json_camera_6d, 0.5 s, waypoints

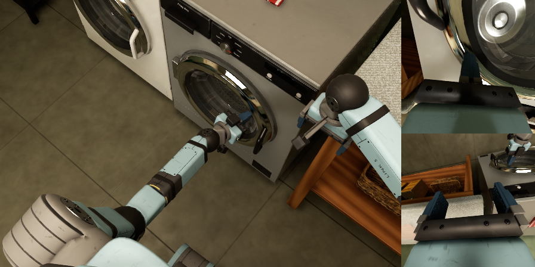R 276 -1 958, 1 42 91, -76 -58 28, 94. L 153 -55 1419, 76 -45 48, -63 -70 33, 0. Camera 1836, -1 -42 -91
{"right": {"position": [0.276, -0.001, 0.958], "rotation": [-0.647, 0.693, -0.317, -0.762, -0.585, 0.278], "gripper": 0.094}, "left": {"position": [0.153, -0.055, 1.419], "rotation": [-0.189, 0.553, 0.811, -0.628, -0.704, 0.333], "gripper": 0.000}}

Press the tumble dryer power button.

{"right": {"position": [0.276, -0.001, 0.958], "rotation": [-0.647, 0.694, -0.316, -0.762, -0.585, 0.278], "gripper": 0.094}, "left": {"position": [0.151, -0.090, 1.309], "rotation": [-0.130, 0.523, 0.842, -0.674, -0.669, 0.312], "gripper": 0.000}}
